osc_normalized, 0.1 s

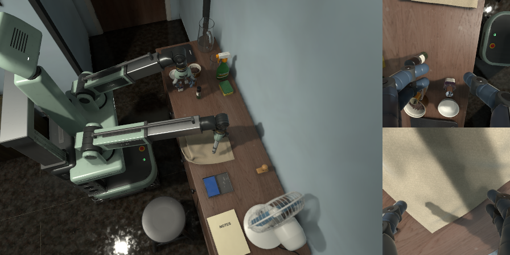R 687 -291 871, 3 1 -100, 61 79 2, 119, tips 0 -68 146, 12 67 147, -12 67 147. L 587 45 984, 7 -4 -100, -100 0 -7, 51, tips 0 34 146, 12 -33 146, -12 -33 146. Camera 397 -777 2134, 12 43 -89, 96 -27 0

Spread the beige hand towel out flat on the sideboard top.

[-0.014, 0.023, -0.025, -0.003, 0.002, 0.108, -0.89, 0.000, 0.000, 0.000, 0.000, 0.000, 0.000, 0.000, 0.000, 0.000, -0.058, 0.103, 0.017, 0.015, 0.016, 0.000, 0.20, 0.000, 0.000, 0.000, 0.000, 0.000, 0.000, 0.000, 0.000, 0.000]
